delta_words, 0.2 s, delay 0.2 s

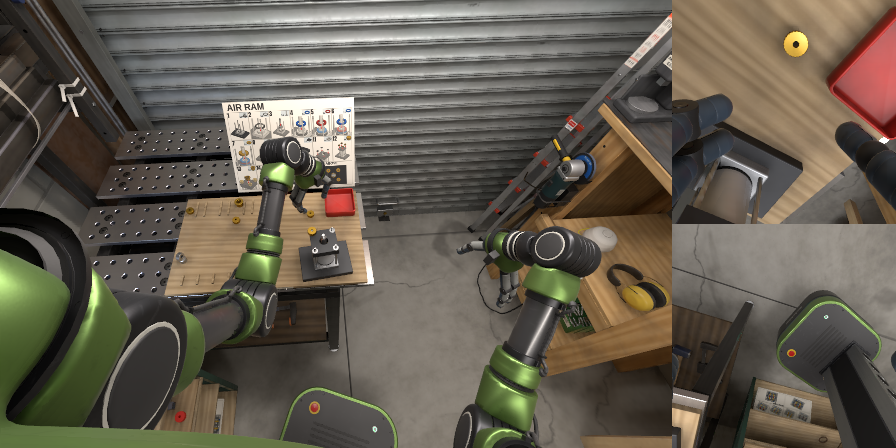R 350 679 310, 0 100 0, 47 0 -88, 126, tips 0 -75 146, 12 74 147, -12 74 147. L -69 723 567, 0 100 -1, 80 1 61, 62, tips 0 40 146, 12 -39 147, -12 -38 147. Base. Camera 859, 0 83 56, 100 0 0

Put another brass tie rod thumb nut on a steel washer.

R right 0 tipaway 0i500500500m500500500 L left 14 down 63 away 36 tipaway 1 ccw 10 close 25t500484498i500514499m500514499 B500500500
